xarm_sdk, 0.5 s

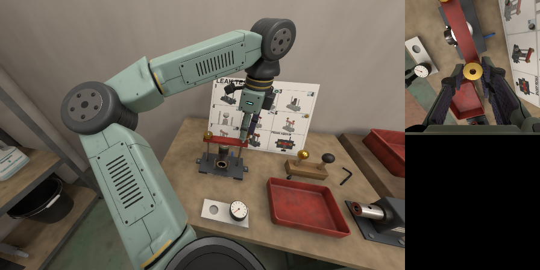R 604 -49 193, 0 0 -100, 93 -36 0, 29. Base. Head 11 41. Camera 238 17 483, 74 15 -66, 20 -98 0
arm.set_servo_cartesian([604.2, -49.1, 193.0, -179.8, 0.1, 69.1])
arm.set_gripper_position(209)
base.move(0.0, 0.0, 0.0)
head.move(11.4, 41.3)

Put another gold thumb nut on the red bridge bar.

arm.set_servo_cartesian([604.3, -49.2, 188.5, -179.8, 0.1, 69.1])
arm.set_gripper_position(0)
base.move(0.0, -0.1, 0.0)
